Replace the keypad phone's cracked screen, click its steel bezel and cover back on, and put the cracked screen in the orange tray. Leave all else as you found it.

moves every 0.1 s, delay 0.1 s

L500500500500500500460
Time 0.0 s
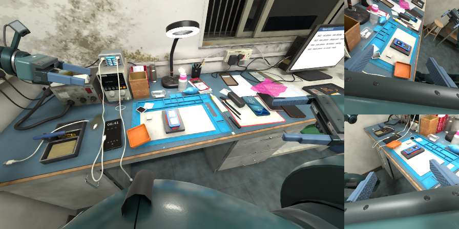C545 R572556309411534530527487595110e612587236 L431544341586541529539482409110e382564264

L506504501499496501460
L515509504498491502460
L522514505498486503465
L526516506498483504500
L527517505497482504500
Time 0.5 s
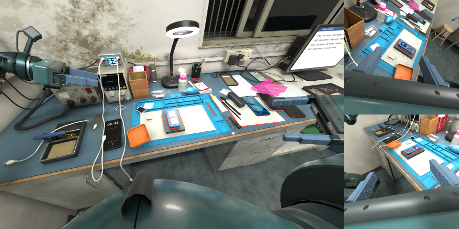C545 R572556309411534530527487595110e612587236 L438549343579546540553482417074e382566262

L527517505497483504500
L528518505497483504500
L528517505497482504500
L528516505497482504500
L528517505497482504500
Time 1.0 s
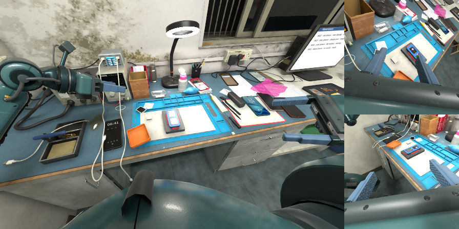C545 R572556309411534530527487595110e612587236 L455559346556555562580483442061e384569263

L526517505497482504500
L526517505497482504500
L526516505497482504500
L526517504497482504500
L527518503497482505500
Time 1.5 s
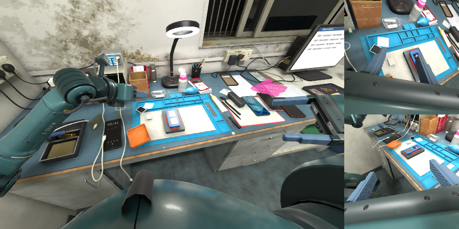C545 R572556309411534530527487595110e612587236 L467568348532562572594487469061e394572273

L527518503497482505500
L529519503497482504500
L531521503497482504500e539493525
L533523503497483504500e537480527
L536526503497483504500e541475527
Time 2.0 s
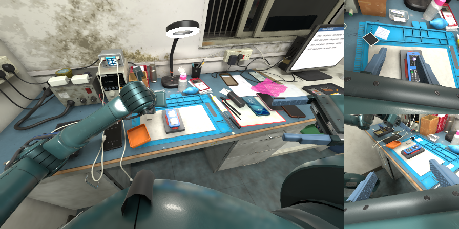C545 R572556309411534530527487595110e612587236 L483578350502567574600495502061e415573287

L535526502498487504500e539478521
L529523501499492502500e530480515
L520518501499496501500e518485509
L511510501499499500500e509490505
L505505500e503495502
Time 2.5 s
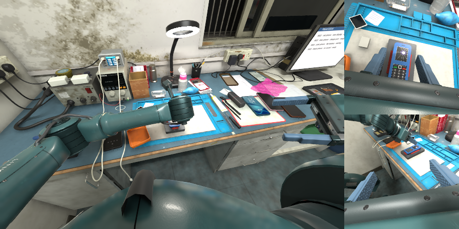C545 R572556309411534530527487595110e612587236 L497590351485569571598500520061e433561297

hold
hold
L500502500
L500509501e499497501
L500517502499500500500e500494502
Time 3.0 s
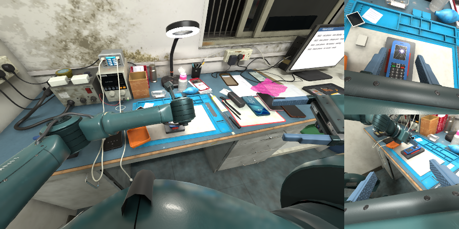C545 R572556309411534530527487595110e612587236 L498592352486569571598500519061e433560298

L500520503e500491503
L500519502e501492503
L500514501e502494502
L500509500500500500500e502497501
L500504500e501497501
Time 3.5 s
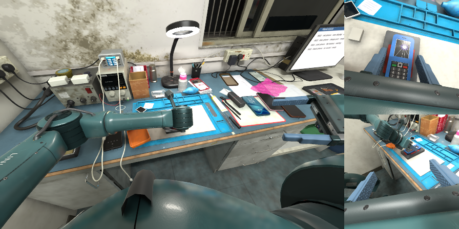C545 R572556309411534530527487595110e612587236 L498600353485569571598500520061e433557299

hold
L500500500
L500500500499500500478
hold
L500500500
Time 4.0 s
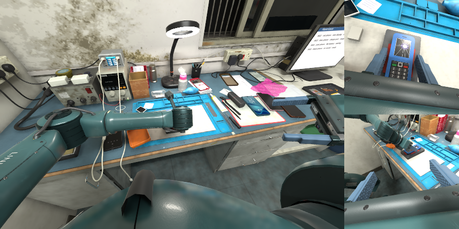C545 R572556309411534530527487595110e612587236 L498601353485570570598500520053e433556299

hold
hold
L500495499
L500491499e500489503
L500487499e500484504
L500491500e500487503
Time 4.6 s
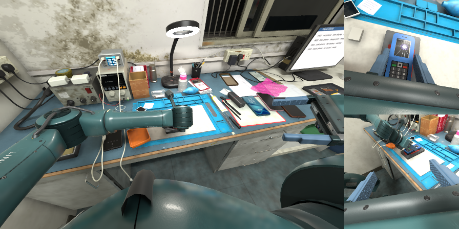C545 R572556309411534530527487595110e612587236 L498599352485570570598500520049e433555299

Le501492502
L500499500
L500499500
hold
L502500501
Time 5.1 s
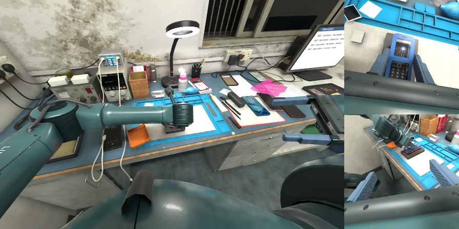C545 R572556309411534530527487595110e612587236 L498597352486570570598500520049e433551300

L513500502
L527500504
L540499507
L545501508
L540510506
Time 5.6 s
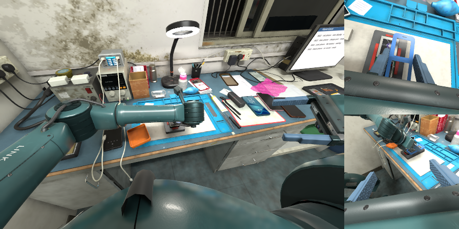C545 R572556309411534530527487595110e612587236 L508596355485570570598501520049e444551301

L529518504500501500500
L516521503
L506518502
L501513500
L500507500500500500514
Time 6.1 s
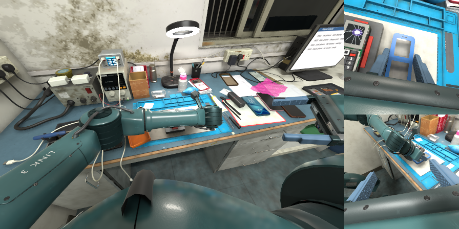C545 R572556309411534530527487595110e612587236 L521605357485570570598501520049e458555298

L500503500500500500509
hold
hold
hold
hold
L499489500
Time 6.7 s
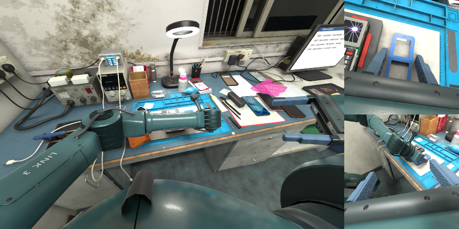C545 R572556309411534530527487595110e612587236 L521606357485570570598501519058e458555298

L495478500500500500492
L482474501
L469477503
L459485504501499500500
L458494503
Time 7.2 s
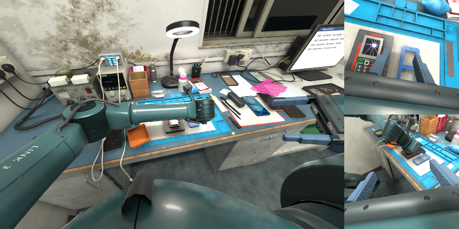C545 R572556309411534530527487595110e612587236 L512595358486570570598501519050e450551300

L464499503
L475500502501500501500
L484501501
L491500501
L496500501
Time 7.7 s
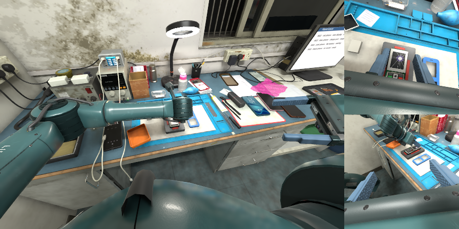C545 R572556309411534530527487595110e612587236 L497595358485569571598501520050e434550300

hold
hold
hold
L500507500
L500513500
L500512500
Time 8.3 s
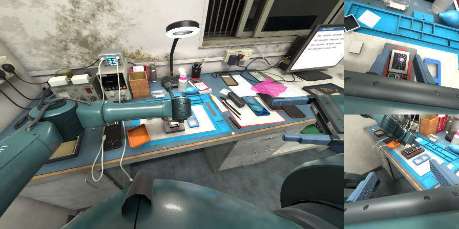C545 R572556309411534530527487595110e612587236 L496597358485569571598501520050e433551300

L500508500
L500505500
hold
hold
L500499500500499500482
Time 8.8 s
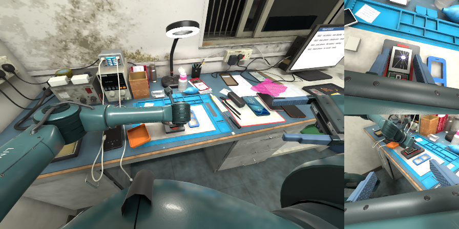C545 R572556309411534530527487595110e612587236 L496600359485569571598501520050e434552300

hold
hold
L500500500
hold
L500495500
L500491500
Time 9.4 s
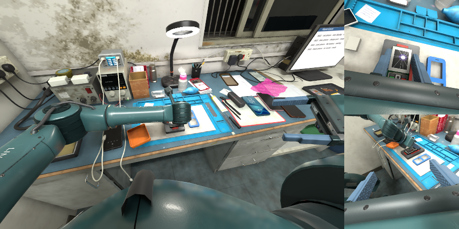C545 R572556309411534530527487595110e612587236 L496600359484569571598501521041e434552300

L500490499
L500492499
L500495500
hold
hold
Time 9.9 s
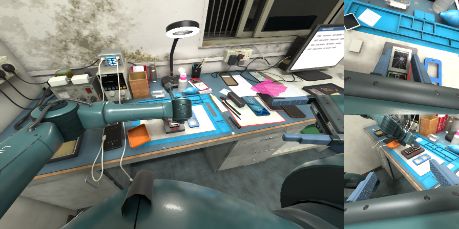C545 R572556309411534530527487595110e612587236 L496596358484569571598501521041e434550300

hold
L499499515
L498500530
L498500543
L498502548
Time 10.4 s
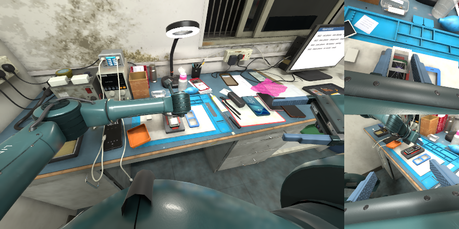C545 R572556309411534530527487595110e612587236 L496596367484569571598501521041e435550301

L498509543
L498517533
L499521519
L500519507
L501514501
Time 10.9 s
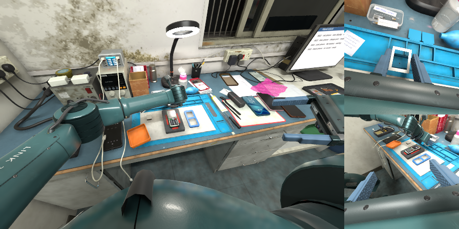C545 R572556309411534530527487595110e612587236 L495603384484569571598501521041e445553300

L501508500501500500515
L500503500500500500509
hold
L500500500
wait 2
L500487498
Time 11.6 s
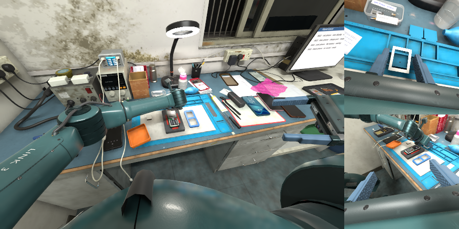C545 R572556309411534530527487595110e612587236 L495606384484568571598501521050e446554300

L500475493500500500494
L501473478
L503480462
L503489453e479494500
L503496451500500500500
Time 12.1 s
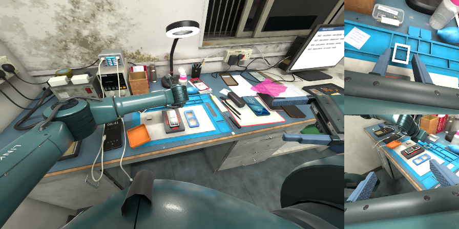C545 R572556309411534530527487595110e612587236 L496596375484568571598501521044e439550301

L503501458
L502501469
L502501480
L501501488
hold
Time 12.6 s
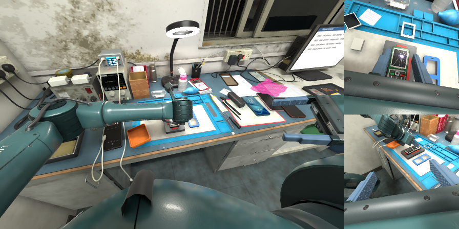C545 R572556309411534530527487595110e612587236 L497595356485568571598501520044e433550300

hold
hold
L500507500
L500513500
L500513500
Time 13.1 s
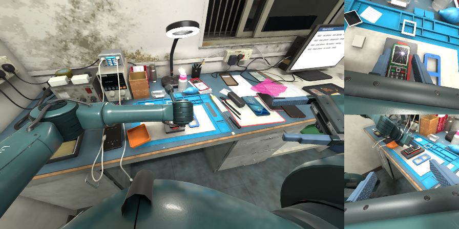C545 R572556309411534530527487595110e612587236 L497597354484568571598501521044e434552300

L500509500
L500505500
hold
hold
L500500500500500500482
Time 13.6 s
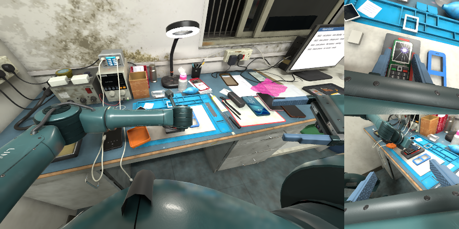C545 R572556309411534530527487595110e612587236 L497600354484568571598501521044e434553300

hold
hold
hold
hold
hold
L496491498500504499500
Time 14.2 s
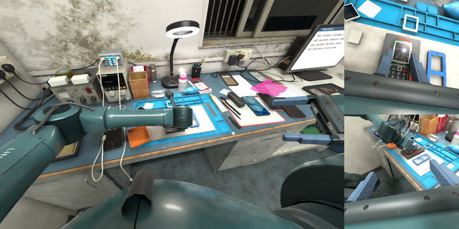C545 R572556309411534530527487595110e612587236 L497600354484568571598501521035e434553300

L492484495501508499500
L487487492501512499500
L483494490501516499500
L481498488501518499500
L481500487502518498500
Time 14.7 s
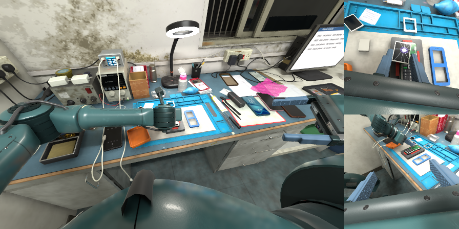C545 R572556309411534530527487595110e612587236 L491595351501567574600499500035e420550298

L481500487502518498500e457493481
L481500487501518499500
L482500487501518499500
L481500487501519498500
L481500487502519498500
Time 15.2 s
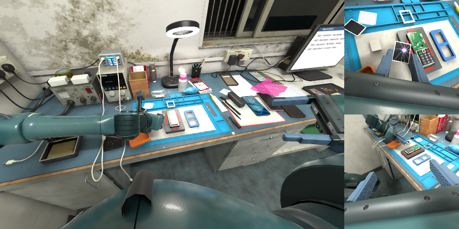C545 R572556309411534530527487595110e612587236 L480595343530565570593496464035e393546284

L481500486502518499500
L481501486501518499500e473483473
L481500486501518499500
L481500485501519498500
L481500484501519498500
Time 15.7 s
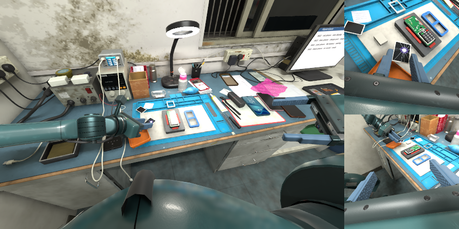C545 R572556309411534530527487595110e612587236 L470595335554562557575495435035e379537269

L483500487501516499500
L487501488501514499500
L486502490501512499500
L485504493501511499500e515458507
L488508493501509500500e507484503
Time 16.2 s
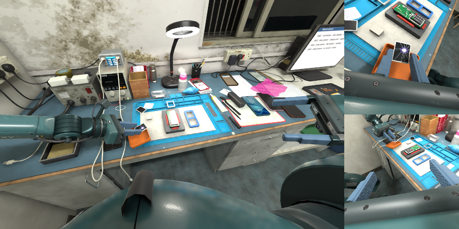C545 R572556309411534530527487595110e612587236 L462595330569558544557495418035e381515267

L493512493499506500500e500502501
L497509497
hold
hold
L501501500
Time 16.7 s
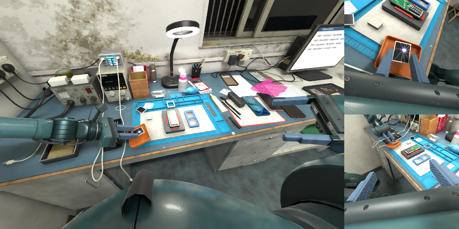C545 R572556309411534530527487595110e612587236 L460598328571558540553494415035e381517267

L502504500501500499500
L502508501
L500512500500500499500
L500513500500500499500
L500510500
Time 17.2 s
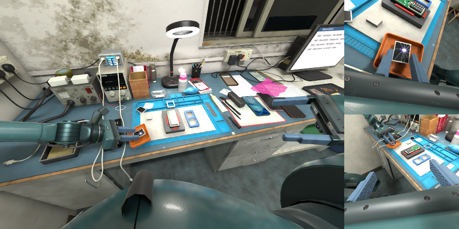C545 R572556309411534530527487595110e612587236 L461603328572557541553494415035e379522268

L500505500500500500514
L500502500500500500509
hold
hold
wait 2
L500488503500497500500
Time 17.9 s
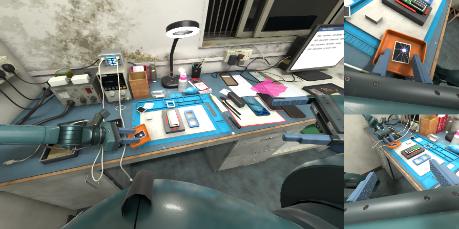C545 R572556309411534530527487595110e612587236 L461605328572557541553494415044e379524268

L501478506500493500500
L501478511499487501500
L501486515499484501500
L501491517499482500500e489539489
L499494517498481500500
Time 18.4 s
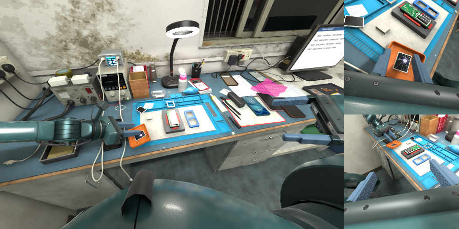C545 R572556309411534530527487595110e612587236 L461596333562558553568494427044e375530263

L498497516498481501500
L499497517499480500500
L499499516499480500500
L499499516499481500500
L499500516499481501500e513511518
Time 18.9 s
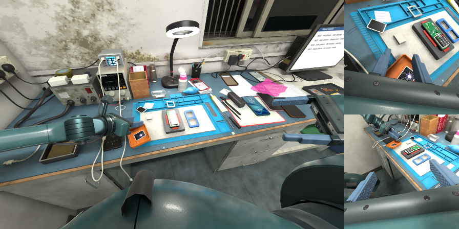C545 R572556309411534530527487595110e612587236 L460595341539561569590493456044e378544267

L499500515499481501500e515507520
L499500514499481501500
L499500514499482500500
L499501514498482500500e522501523
L499501514498481501500e523498524
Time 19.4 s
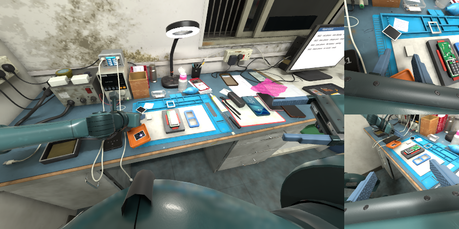C545 R572556309411534530527487595110e612587236 L459596349513563577599493489044e387547278

L499500514499481501500e524502522
L499500514499481501500e524504520
L498500513498481501500e525503519
L499500513498481501500e528503519
L499501512498481501500e527503517
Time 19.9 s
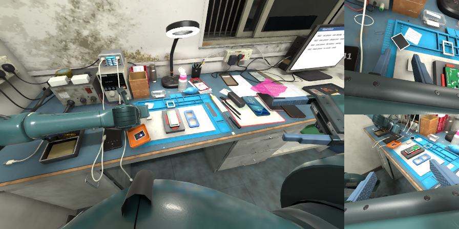C545 R572556309411534530527487595110e612587236 L459596356488565575598495521044e398548287

L499501512499482501500
L499500512499481501500
L499500511498481500500e529496514
L500500511498482500500e530490514
L499500512498482501500e531488513
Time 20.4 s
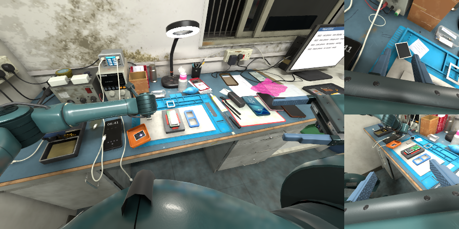C545 R572556309411534530527487595110e612587236 L458596363460567562583497556044e416548297

L499501511498481501500e534491512
L500502511499482501500e534491510
L500504509499484501500e531496507
L500506507499488500500
L500508504500493500500
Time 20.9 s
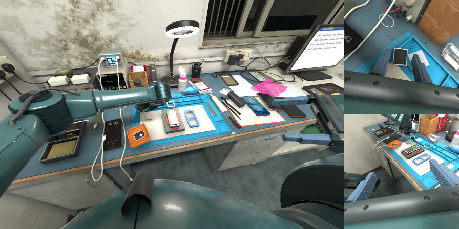C545 R572556309411534530527487595110e612587236 L458596368442567546563500578044e430544301

L500508501
L500505500500500500500
hold
hold
hold
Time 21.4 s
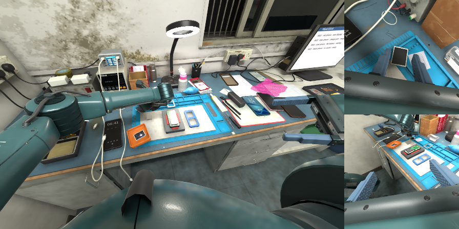C545 R572556309411534530527487595110e612587236 L458599369439568542558501582044e434546301

L501507499
L501514499499500499500
L501515499
L500510499
hold
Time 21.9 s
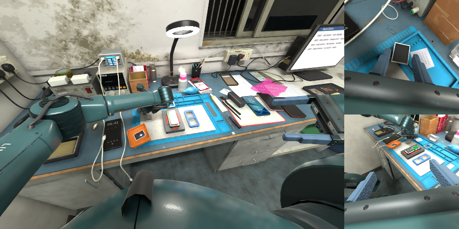C545 R572556309411534530527487595110e612587236 L458604369440568542558501582044e434548301

L500501500
L500500500500500500482
hold
L500500500
hold
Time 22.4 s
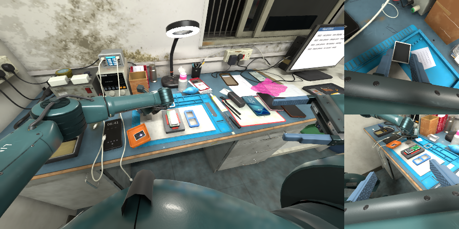C545 R572556309411534530527487595110e612587236 L458605369440568542558501582035e434549301

hold
hold
L503488499500502500500
L508477497500505500500
L517478494500510500500
L525486491500514500500
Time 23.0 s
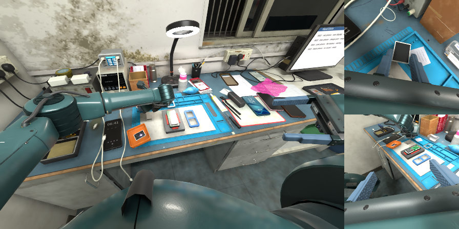C545 R572556309411534530527487595110e612587236 L461599368443568545562501578035e433546301

L530493489500516500500
L532497488500517500500
L532500488500518500500
L531501489500518500500
L531501489500517500500
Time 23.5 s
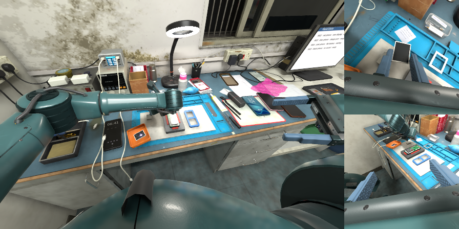C545 R572556309411534530527487595110e612587236 L478596361461568562585501553035e432543301

L532500488500517500500
L532500487500517500500
L530500488500517500500
L525501490500514500500
L519501493500510500500
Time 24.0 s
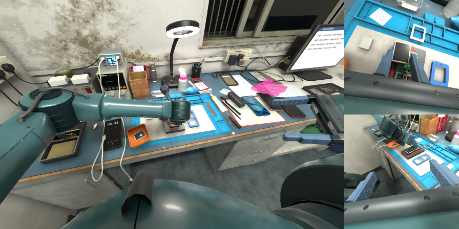C545 R572556309411534530527487595110e612587236 L494596356481568570597501526035e434543302

L511503496500506500500
L505505498
hold
hold
hold
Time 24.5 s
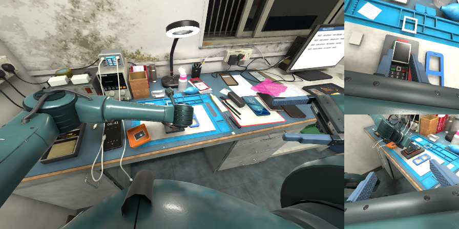C545 R572556309411534530527487595110e612587236 L497598354484568571598501521035e435543302

L499504500
L499507500500500499500
L500506500
hold
L500501500
hold
L500501500499500500515
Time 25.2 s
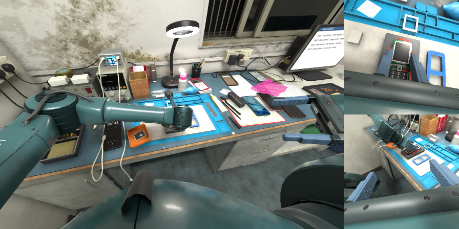C545 R572556309411534530527487595110e612587236 L497599355485568572598500521035e435544301

L500501500499500500509
hold
hold
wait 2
L499494508500500500505
L499489519
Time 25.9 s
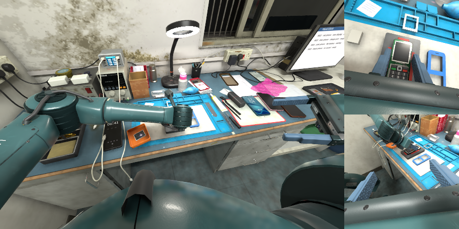C545 R572556309411534530527487595110e612587236 L497600355485569571598500521044e435544301

L498490533501500500500
L497496543e512495502
L496499548
L497500546
L497503536
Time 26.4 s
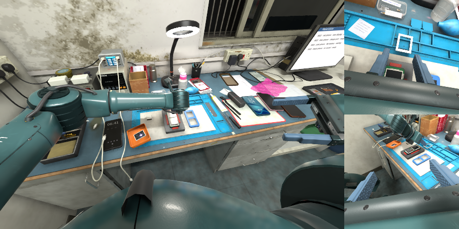C545 R572556309411534530527487595110e612587236 L495596375485568571598500521049e441543302

L498506525501500500500
L500507513
L500506505
L501504501
L500502500
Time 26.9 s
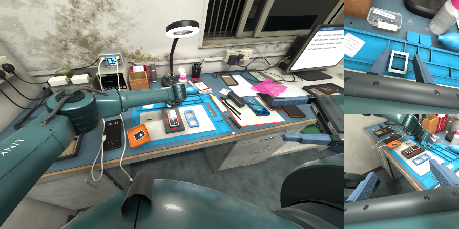C545 R572556309411534530527487595110e612587236 L495599384485568572598500521049e445545302

hold
hold
L500507500499500500500
L500514500498500500500
L500515500
